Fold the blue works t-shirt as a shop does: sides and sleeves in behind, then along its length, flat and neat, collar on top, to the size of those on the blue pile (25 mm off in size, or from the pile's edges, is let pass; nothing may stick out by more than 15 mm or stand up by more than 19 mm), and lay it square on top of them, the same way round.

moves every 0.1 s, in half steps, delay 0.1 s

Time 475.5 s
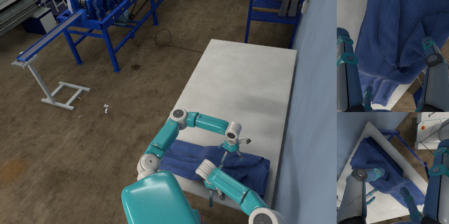C548 R524777383525596515411517542045t500471623i593500611m500529623r404500609e553711318 L552809446500600500574500432126t500573623i592500612m500428623r407500611e484757472

R539524527490500494500t500501500m500499500r500500499 L534490512499490491500t500487500m500512500
R553534535485502494500t500502500m500495499r500500501 L545488516498488488500t500489500m500510500
R554536537485502494500t500500501m500501500r499500500 L549488518496488488500t500493500m500510500
R554534537486502492500 L548488515497488486500t500495500m500510500
R553534535486502492500t500499500m500502501 L546488514497488486500t500495500m500510500
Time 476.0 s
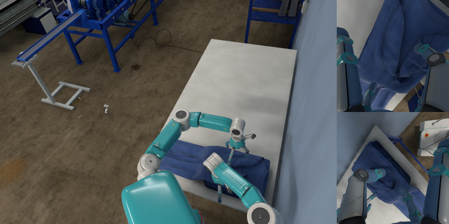C548 R537785391530595504412526541040t500473623i593500611m500526622r404500608e554720324 L563808450509600498579492440099t500557623i592500612m500444624r407500612e488758470

R554532526489500495500 L545494512498490488500t500495500m500510500
R555532518494500498500 L544500509499490491500t500493500m500511500
R557530515498500499500 L543504505499492493500t500492500m500511500
R555530514498500499500 L543504505497492492500t500492500m500512500
R554530516496500498500 L543504505497490492500t500493500m500512500
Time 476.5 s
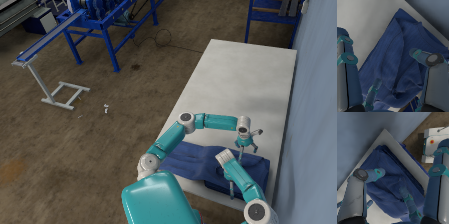C548 R552795397532595496413531539042t500472623i593500611m500528623r404500609e553729330 L575808453518598497583484447074t500547623i592500612m500459624r407500612e494759465

R554530516 L543504505499490493500t500493500m500511500
R555530514498500499500 L543506505499492493500t500488500m500506500
R556532512497500501500e504546512 L544506503499492491500t500488500m500504500
R548534509 L539510501499492493500t500498500m500504499
R539536501501500503500 L534516497498494495500t500496498i503500497m500509497r498500498
